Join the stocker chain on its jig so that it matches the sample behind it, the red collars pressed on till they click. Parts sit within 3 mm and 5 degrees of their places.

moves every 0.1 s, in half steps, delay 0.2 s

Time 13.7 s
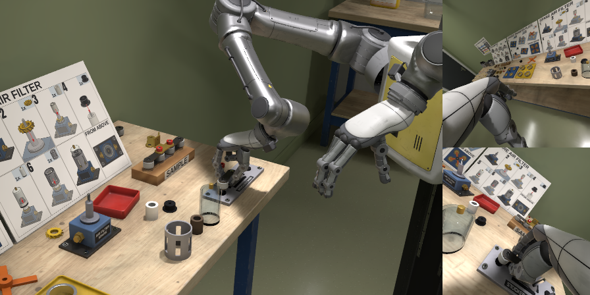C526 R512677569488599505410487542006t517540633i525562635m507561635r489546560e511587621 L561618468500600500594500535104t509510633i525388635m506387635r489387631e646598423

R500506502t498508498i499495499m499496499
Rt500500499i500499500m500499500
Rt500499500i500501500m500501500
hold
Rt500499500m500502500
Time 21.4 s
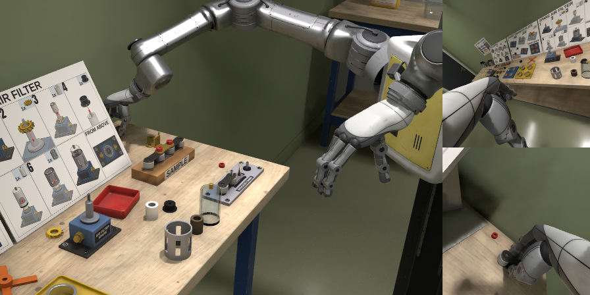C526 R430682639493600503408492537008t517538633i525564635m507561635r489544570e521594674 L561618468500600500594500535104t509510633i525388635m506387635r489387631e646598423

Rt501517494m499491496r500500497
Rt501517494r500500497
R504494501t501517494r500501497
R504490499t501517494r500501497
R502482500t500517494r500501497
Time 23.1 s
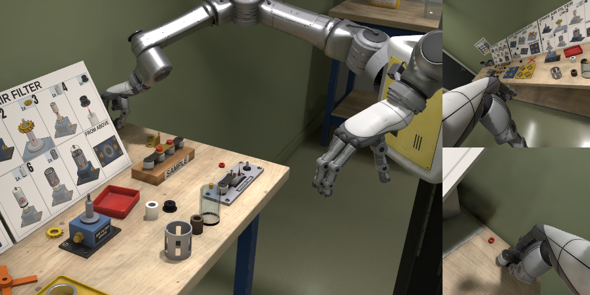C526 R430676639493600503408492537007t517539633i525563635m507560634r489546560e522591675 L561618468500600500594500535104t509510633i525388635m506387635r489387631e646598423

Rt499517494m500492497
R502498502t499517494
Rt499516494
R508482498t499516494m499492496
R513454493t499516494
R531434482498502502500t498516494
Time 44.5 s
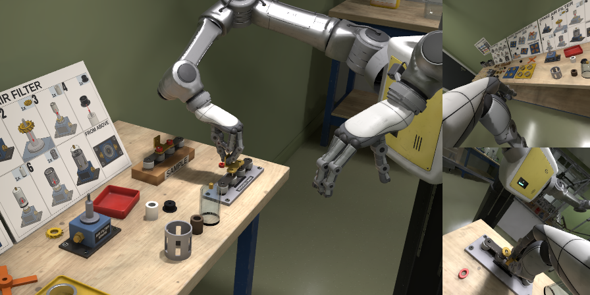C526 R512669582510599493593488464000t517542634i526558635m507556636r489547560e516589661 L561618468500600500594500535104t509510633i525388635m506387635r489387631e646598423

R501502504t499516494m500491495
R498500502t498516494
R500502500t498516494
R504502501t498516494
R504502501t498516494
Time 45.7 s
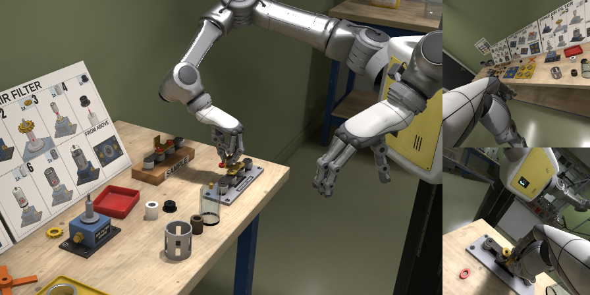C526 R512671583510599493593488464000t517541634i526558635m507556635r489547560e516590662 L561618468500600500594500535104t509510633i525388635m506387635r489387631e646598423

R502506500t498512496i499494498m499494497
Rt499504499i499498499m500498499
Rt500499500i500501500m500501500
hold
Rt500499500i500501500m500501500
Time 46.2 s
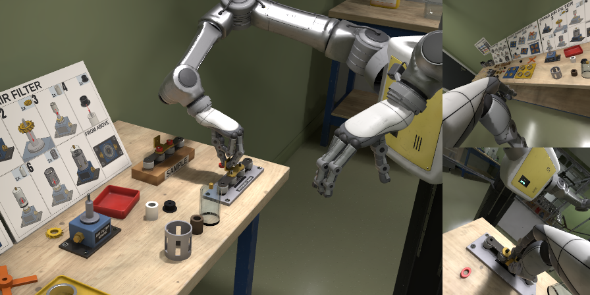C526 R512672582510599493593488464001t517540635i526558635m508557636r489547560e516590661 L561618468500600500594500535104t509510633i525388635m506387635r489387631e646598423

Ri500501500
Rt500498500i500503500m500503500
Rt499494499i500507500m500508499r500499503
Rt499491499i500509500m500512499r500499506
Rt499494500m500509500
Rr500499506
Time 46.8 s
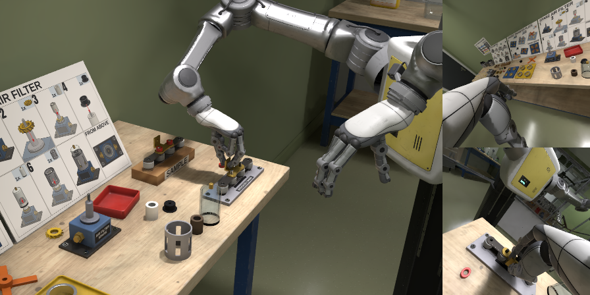C526 R512672582510599493593488464008t516537634i526562635m507560635r489546561e516590661 L561618468500600500594500535104t509510633i525388635m506387635r489387631e646598423

Rr500498505
Rm499500500r500498504
hold
Rr500500501
hold
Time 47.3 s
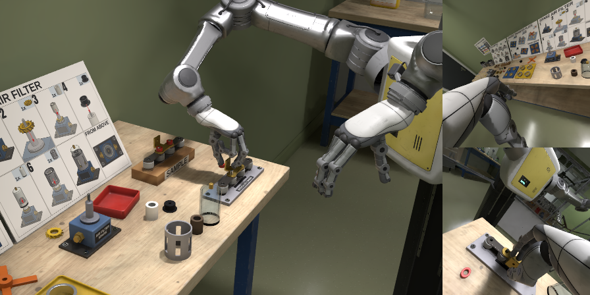C526 R512672582510599493593488464022t515531634i526569635m507569635r489543570e516590661 L561618468500600500594500535104t509510633i525388635m506387635r489387631e646598423

hold
R502474502t500499500i500502500m500502500e501486496
R502450502e506472501
R504442501t500498500i500503500m500503500e509468504
R504450499
R502468500
hold
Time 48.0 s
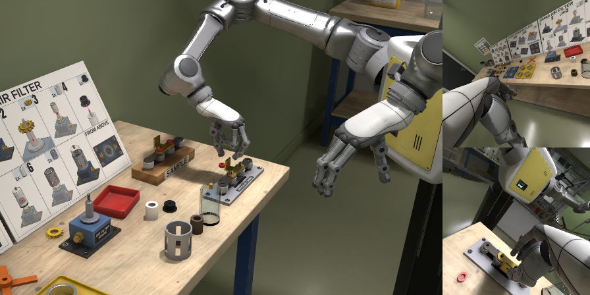C526 R513664582509599493593489464025t515530634i526571635m507571635r489544571e517586662 L561618468500600500594500535104t509510633i525388635m506387635r489387631e646598423

hold
hold
hold
Rt499496501i499506502m500496498
Rt497484502i497519503m499483485
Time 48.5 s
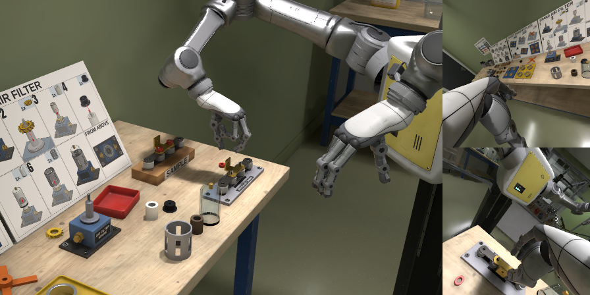C526 R513660582510599493593488464027t515529634i526572635m507572635r489544571e518584662 L561618468500600500594500535104t509510633i525388635m506387635r489387631e646598423

Rt495471501i495528502m499477467
Rt495468498i495532497m500481455
Rt497476496i494521496m501492463
Ri495511497m501497482
Rm501499493
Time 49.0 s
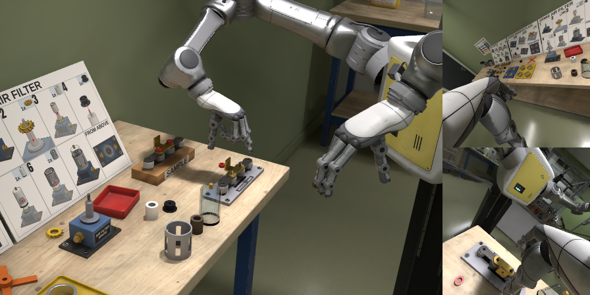C526 R513660582510599493593488464062t510498635i520606636m506547594r489544571e518584662 L561618468500600500594500535104t509510633i525388635m506387635r489387631e646598423

Rm500500497
R501498504t501504501i500498501
R499502515500492502500t501508501i500495501
R499508525498482502500t502511501i500492501
R498510529499472504500t502511500i500491500
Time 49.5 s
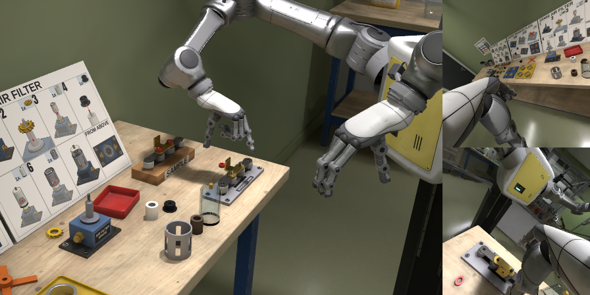C526 R513660583510599493593489464070t509492633i516610635m506547581r489544571e518584663 L561618468500600500594500535104t509510633i525388635m506387635r489387631e646598423

R497510527499466504500t502511499i500490500
R497510525499462504500t502510495i500490497
R498510523501462506500t503510492i500490494
R498508523501462506500t503510490i500490491
R498508523501460506500t502510493i500491491
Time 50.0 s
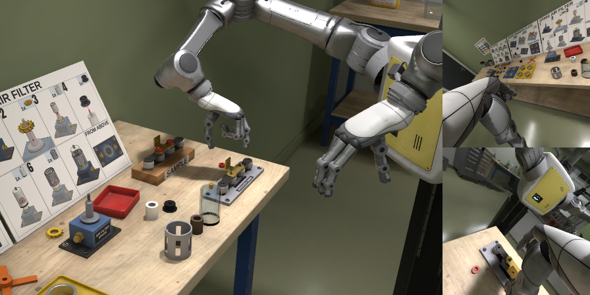C526 R511663589508599494599492492043t512511631i516593634m506547581r489544571e517585661 L561618468500600500594500535104t509510633i525388635m506387635r489387631e646598423

R498510523501460504500t502510496i500491494
R498512523501462504500i501490497
R498514521501462504500i501492499e493498475
R498514521501460506500e495492476
R498514521501460506500t500503500
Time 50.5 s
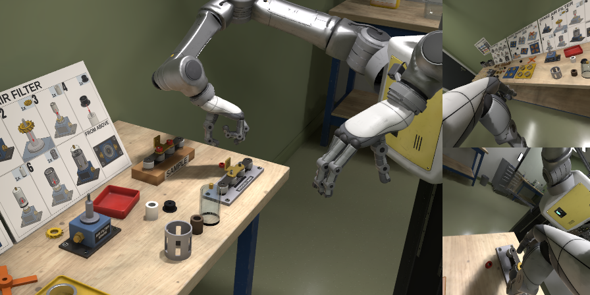C526 R510667595505600496595496529021t515525622i517576624m506547581r489544571e516585657 L561618468500600500594500535104t509510633i525388635m506387635r489387631e646598423

R498516519501462504500t499493502i500498500
R500516518501462504500t500500499i501494498m500500498r500500499
R502518518503462504500t501503500i500499500m500500499r500500501
R501518516503462504500t501507498i500497499r501500500
R501520514503462504500t501510498i501494498m500500497r500500497
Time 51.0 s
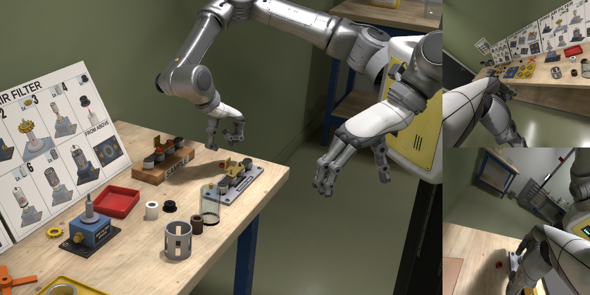C526 R510671600503600498579499561018t515524622i518571623m506547579r489544571e515584653 L561618468500600500594500535104t509510633i525388635m506387635r489387631e646598423

R500524510501462504500t500501500i499502500m500500501r500499500
R501528506501466504500r500500501
R503532504503476504500i499505502
R503534504502488502500
R503522504
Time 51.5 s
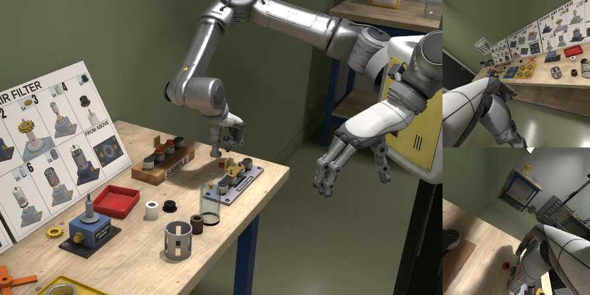C526 R509678602500600500557500582015t516529622i518573623m506547580r489543571e513586649 L561618468500600500594500535104t509510633i525388635m506387635r489387631e646598423

hold
hold
hold
R500504502
R500508502
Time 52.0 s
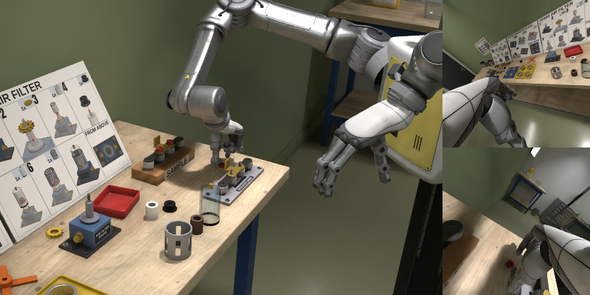C526 R510681603500600500556500583016t516528622i517574624m506547580r490544571e513587648 L561618468500600500594500535104t509510633i525388635m506387635r489387631e646598423

R500514502
R500516502e496508493
R500516502e496508491
R500512500e496508493
R500510500e496508493
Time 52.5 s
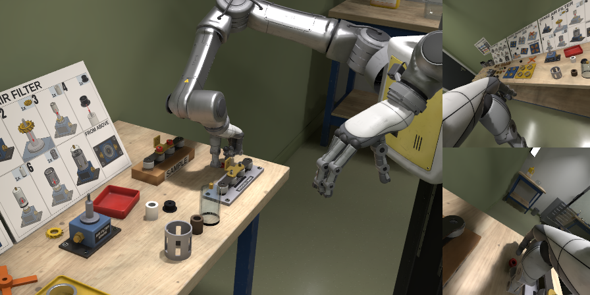C526 R509685603500600500556500583016t516528622i517573624m506547580r490544571e512589647 L561618468500600500594500535104t509510633i525388635m506387635r489387631e646598423

hold
R502502502
hold
Rt500503500i500497500
R500502502t501505500i501495500
hold
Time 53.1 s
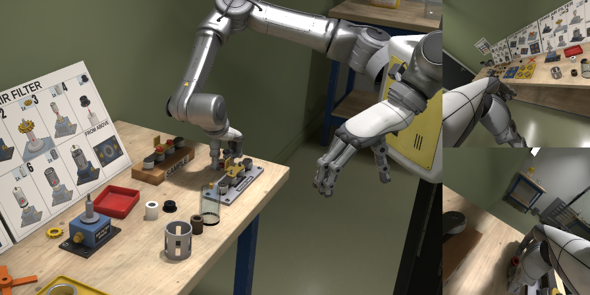C526 R509686602500600500556499583015t516529622i518573623m506547580r490544571e512590646 L561618468500600500594500535104t509510633i525388635m506387635r489387631e646597423

Rt501505500i501496500
Rt501505500i500496501
Ri500496501
Rt501505500i500496501
Rt500501500i500499500
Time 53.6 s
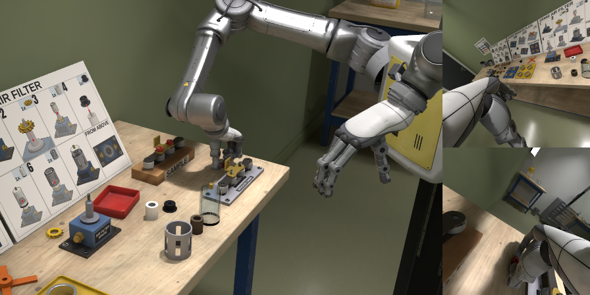C526 R509686602500600501556499583005t517536622i519567623m506547580r490544571e512590646 L561618468500600500594500535104t509510633i525388635m506387635r489387631e646597423

R500500502t500503499i500497499m500500499r500500499
R502496502t500504498i500496498m500500496r500500497
R502488502t501505498i501495498
R500482502m500500496r500500497
R500480502t500504499m500500497r500500497
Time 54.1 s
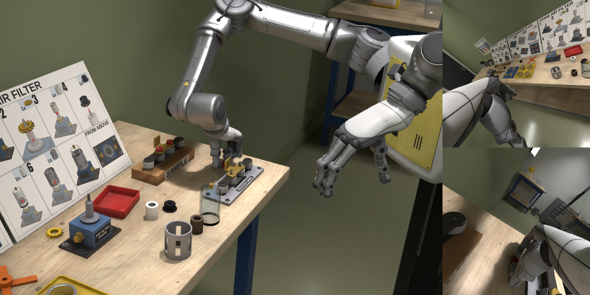C526 R509686602500600500556500583003t517537622i518566623m507547578r490544570e512590647 L561618468500600500594500535104t509510633i525388635m506387635r489387631e646597423

R500480500t500504499m500500497r500500497
R500484500t500504499m500500497r500500497
hold
Rt500504499m500501497r500501497
hold
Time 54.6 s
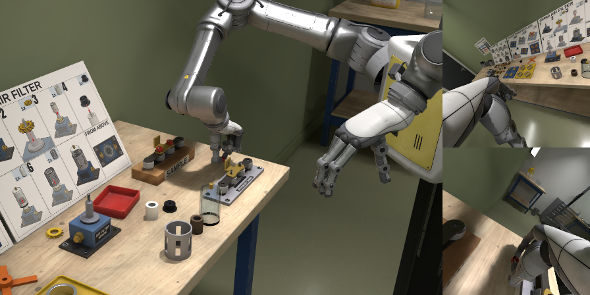C526 R509682602500600500556500583003t518537622i519566623m507547573r490544565e512587648 L561618468500600500594500535104t509510633i525388635m506387635r489387631e646597423

hold
R502476500498506500500t500504499r499501499
R503452495498514500500
R505436483500524500500
R508438468500532500500
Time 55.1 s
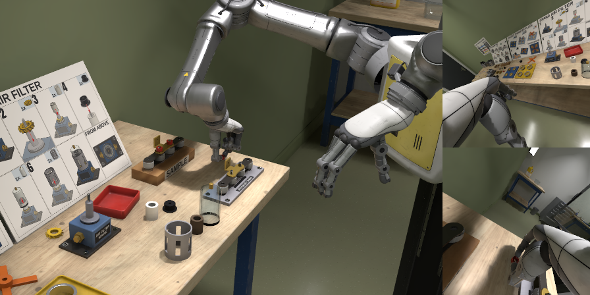C526 R509677602500600499560500580004t518537622i519566623m507548570r489545562e513585649 L561618468500600500594500535104t509510633i525388635m506387635r489387631e646597423

R512446451500536500500
R516456440500536500500e499484465
R519470433500536500500e496494458
R518480429500536500500e493502456
R517490433500534498500
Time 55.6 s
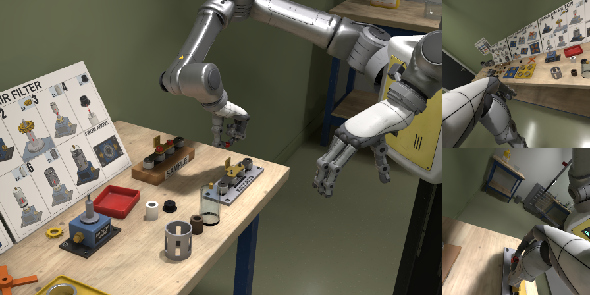C526 R511665590499600500579500561004t518537622i519566623m507548570r489545562e514581646 L561618468500600500594500535104t509510633i525388635m506387635r489387631e646598423

R512498440498530500500
R510512457498522500500
R509524472498512500500
R504536489
R502540498498502500500
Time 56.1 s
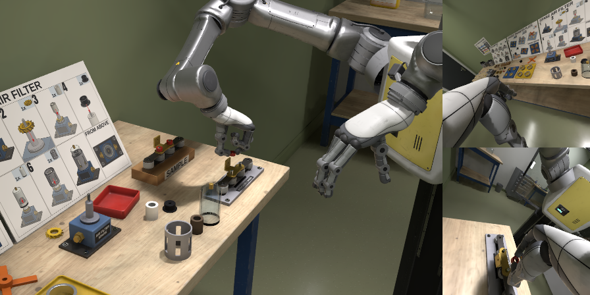C526 R515665574500600501592500538004t518537622i519566623m507548570r489545562e512583636 L561618468500600500594500535104t509510633i525388635m506387635r489387631e646598423

R502526502
R502508502
hold
hold
R501504504
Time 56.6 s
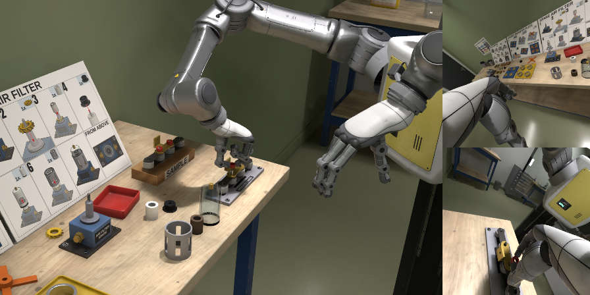C526 R515671574500600500593500537004t518537622i519566623m507548570r489545562e511587635 L561618468500600500594500535104t509510633i525388635m506387635r489387631e646598423

R500508502
R500510502
R501510504
R503508504
R503506504
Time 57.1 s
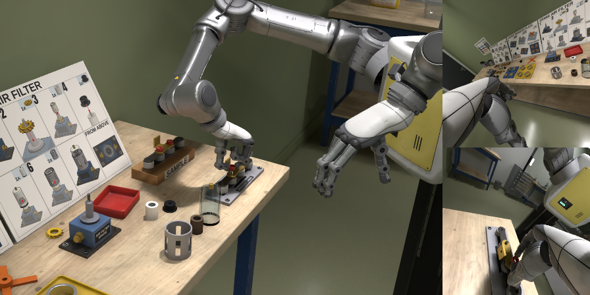C526 R514673574500600500593500538004t518537622i519566623m507548570r489545562e511588634 L561618468500600500594500535104t509510633i525388635m506387635r489387631e646598423

hold
R501500504
R499500504
R498502502
R498502500
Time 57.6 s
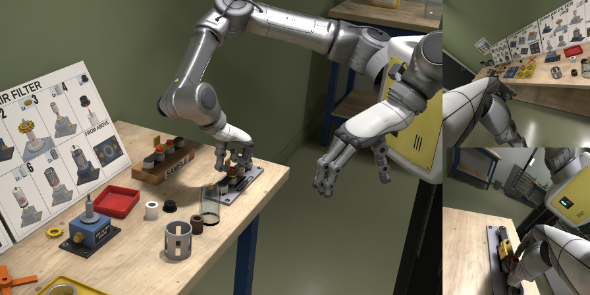C526 R515674574500600500593500538004t518537622i519566623m507548570r489545562e510588634 L561618468500600500594500535104t509510633i525388635m506387635r489387631e646598423

R500502498
R502504500
R503504504
R503502505
hold
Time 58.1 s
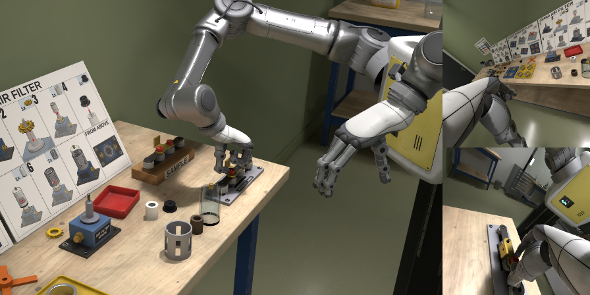C526 R514675574500600500593500538004t518537622i519566623m507548570r489545562e510589634 L561618468500600500594500535104t509510633i525388635m506387635r489387631e646598423

hold
Rt500503499i500497499
Rt500501500i500499500
Rt500499500i500501500
hold
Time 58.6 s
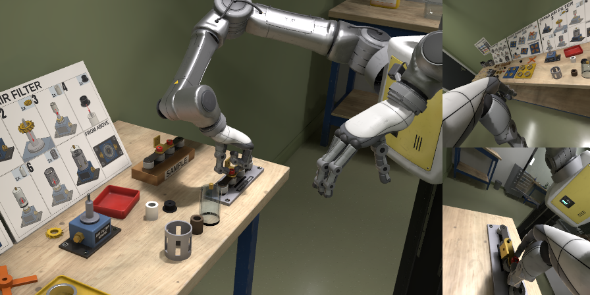C526 R514675574500600500593500538004t517537622i519566623m507548570r489545562e510589634 L561618468500600500594500535104t509510633i525388635m506387635r489387631e646598423

Rt500499500i500501500
Rt500499500i500501500
Rt500498500i500502500
hold
Rt500497500m500500502r500499502
